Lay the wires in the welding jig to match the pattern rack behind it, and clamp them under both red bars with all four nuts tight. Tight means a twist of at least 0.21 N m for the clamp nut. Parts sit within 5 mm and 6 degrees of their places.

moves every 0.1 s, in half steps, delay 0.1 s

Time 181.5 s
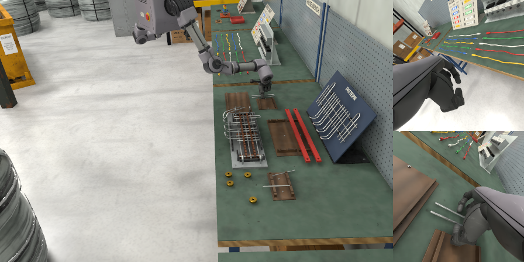C531 R589738730500600500515500599018t515522608i523566609m505545564r488542557l472539552e513665690 L477690896500600500450500413002t515466608i522441609m505457574r489460566l473462560e392659840

hold
Rt500499501
Ri500501501
hold
Rt501501501i500499501m500499510r500498509l500498507
Rt501505500i500496500
Ri500495500
R497502500t500505500i499495500
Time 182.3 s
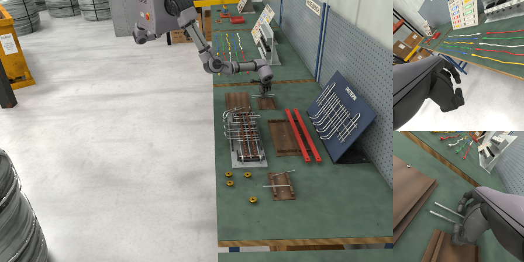C531 R589738730500600500515500599014t515524608i522563609m505543573r489540565l473537558e514665690 L477690896500600500450500413002t515466608i522441609m505457574r489460566l473462560e392659840

Rt500499500i500500501
Rt500502499i500498499m500500499r500500499l500500499
Rt501503499i500497498m500500497r500500497l500500497
hold
Rt501504499i500496498m500500497r500500497
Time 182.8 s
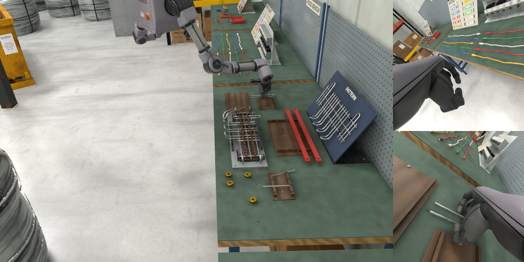C531 R589738730500600500515500599012t515526608i522562609m505544572r489540564l473537557e513665690 L477690896500600500450500413002t515466608i522441609m505457574r489460566l473462560e392659840

Rm500500497r500500497l500500498
Rm500500497l500500498
R500498500m500500497r500500497l500500498
R499492501t501504499i500494498m500500497r500501498l500501499
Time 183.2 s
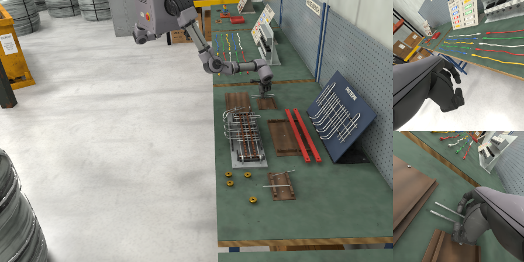C531 R589738730500600500515500599012t515527608i522562609m505544569r489540561l473537555e513665689 L477690896500600500450500413002t515466608i522441609m505457574r489460566l473462560e392659840

R499480501t501505498l500501499
R500462500t501507498i500492497r500501499
R501446499t501508497i499492496r500501499l500501499
R501424499t501509497i499491496m500501499
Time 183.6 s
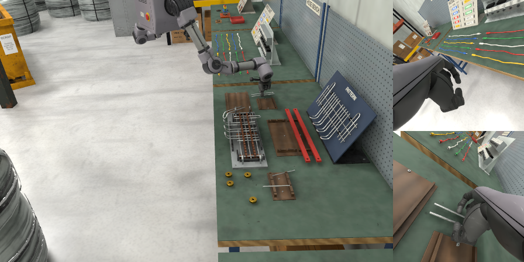C531 R588732730500600500515500599011t515526609i522562610m505544566r488541559l473538554e512665686 L477690896500600500450500413002t515466608i522441609m505457574r489460566l473462560e392659840

R501414499
R500422500t502510496i499490495m500501498r500501499l500501499
R500438500t502511496r500501498l500501498
R500464500
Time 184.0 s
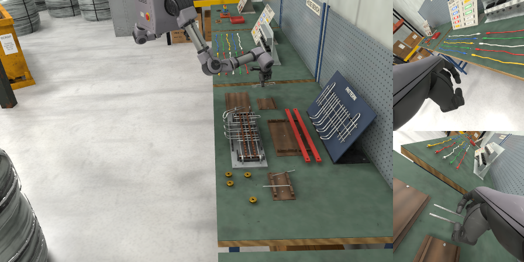C531 R589716730501600500515500599012t514526609i522561610m505545565r488542558l472539553e512663679 L477690896500600500450500413002t515466608i522441609m505457574r489460566l473462560e392659840

hold
hold
hold
hold
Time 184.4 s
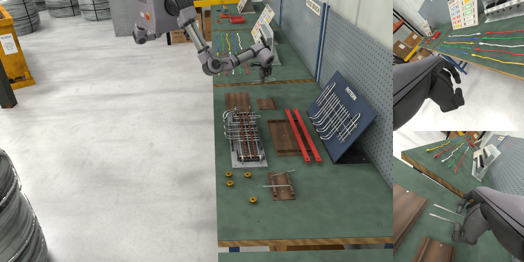C531 R589713730500600500515500599012t514526609i522561610m505545564r488543557l472540551e512662678 L477690896500600500450500413002t515466608i522441609m505457574r489460566l473462560e392659840

Rt503512495i499490495m500500499r500500499
R501500501
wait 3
B499497496
B497488486
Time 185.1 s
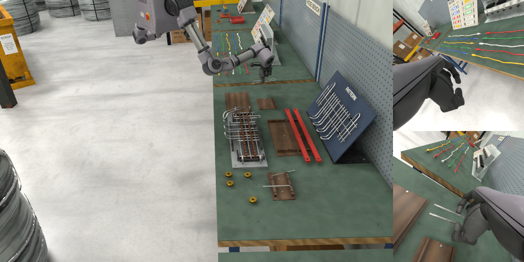C531 R589713730500600500515500599012t515527609i522561610m505545563r488543556l472540551e512662678 L477690896500600500450500413002t515466608i522441609m505457574r489460566l473462560e393659840

R500500497 B493474471
B490461456
B486451444
B483444436
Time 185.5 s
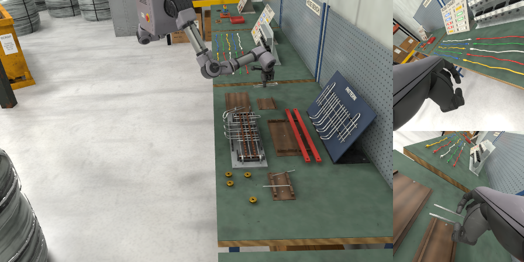C531 R589713704500600500525500597012t515527609i522561610m505545563r488543556l472540551e507662655 L495689880500600500442500419002t515466608i522441609m505457574r489460566l473462560e408659830

B482441433
B482441431
B484444435
B486451443
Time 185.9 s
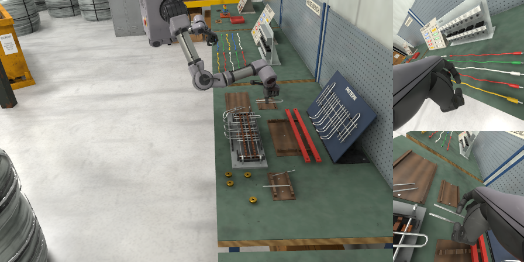C531 R583713649500600500543500590012t515527609i522561610m505545563r488543556l472540551e492662619 L525690840500600500427500432002t515466608i522441609m505457574r489460566l473462560e429660809

B488460453
B492473468
B496486483
hold
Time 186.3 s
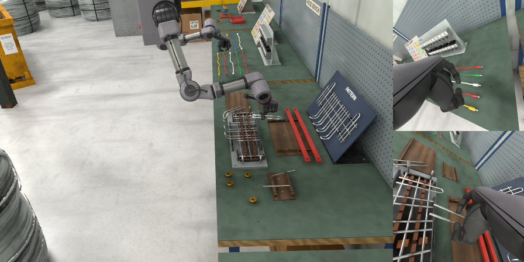C531 R572713616500600500554500584012t515527609i522561610m505545563r488543556l472540551e481662601 L539690813500600500419500441002t515466608i522441609m505457574r489460566l473462560e439660797

hold
hold
hold
hold
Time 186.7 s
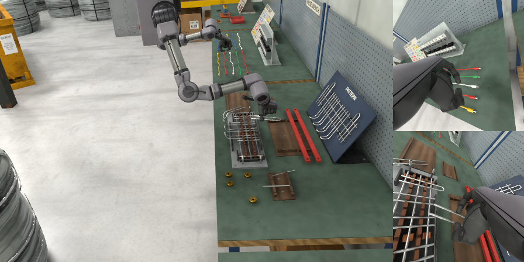C531 R572713617500600500554500584012t515527609i522561610m505545563r488543556l472540551e481662601 L539690814500600500419500442002t515466608i522441609m505457574r489460566l473462560e439659798

hold
R499500499
R492500483500496500500
R483500464500492500500
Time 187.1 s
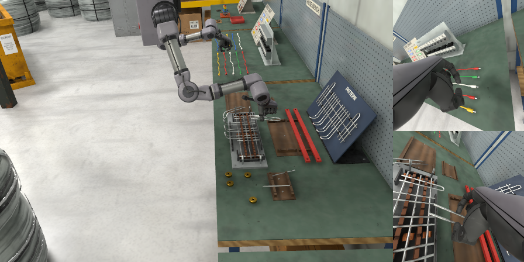C531 R572713616500600500553500585012t515527609i522561610m505545563r488543556l472540551e481662600 L539690814500600500419500442002t515466608i522441609m505457574r489460566l473462560e439659798

R472498444500488500500
R466498428500484500500
R457500412500480500500
R451500401500476500500
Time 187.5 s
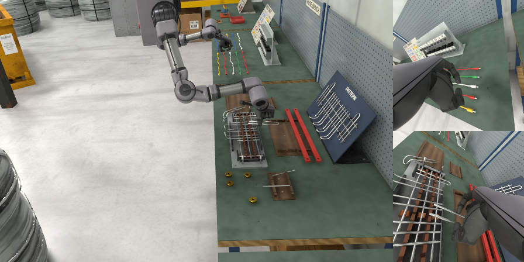C531 R565713601500600500543500590012t515527609i522561610m505545563r488543556l472540551e477654587 L539690814500600500419500442002t515466608i522441609m505457574r489460566l473462560e439659798

R452500398501476501500
R452500398501476501500
R453506402500478500500
R458518416500482500500
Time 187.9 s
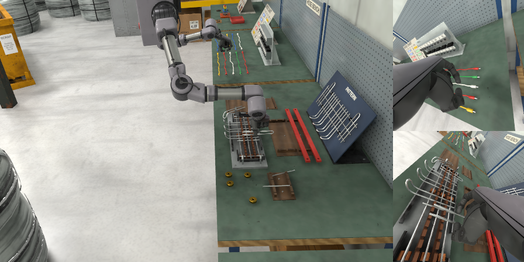C531 R554713579501600500527500596012t515526609i522561610m505545563r488543556l472540551e476643575 L539690814500600500419500442002t515466608i522441609m505457574r489460566l473462560e439659798

R474540445499488501500
R488558473499492501500
R496558496
R499548501
